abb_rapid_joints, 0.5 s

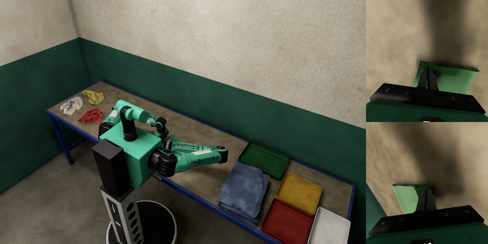R joints 73 28 -104 134 38 -100 29, 414 -86 29, 47 -9 -88, -86 17 -48, 3. L joints 69 38 -86 116 70 -88 -24, 479 125 24, 2 0 -100, 98 -20 2, 4. Torso joints 604. Base. Camera -679 -877 1470, 64 44 -63, 57 -82 0
T_ROB_R: MoveAbsJ [72.5,28.1,-103.8,133.9,38.5,-99.9,28.8], vmax, fine, tool0;
T_ROB_R: g_MoveTo 3.1;
T_ROB_L: MoveAbsJ [68.8,38.4,-86.3,116.4,70.0,-88.3,-23.8], vmax, fine, tool0;
T_ROB_L: g_MoveTo 3.5;
Set_torso [604.1];
Set_base [0.0,0.0,0.0];

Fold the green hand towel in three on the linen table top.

T_ROB_R: g_MoveTo 6.0;
T_ROB_L: MoveAbsJ [69.2,38.9,-85.9,117.7,69.3,-88.2,-23.1], vmax, fine, tool0;
T_ROB_L: g_MoveTo 14.0;
Set_base [-0.1,0.0,0.0];
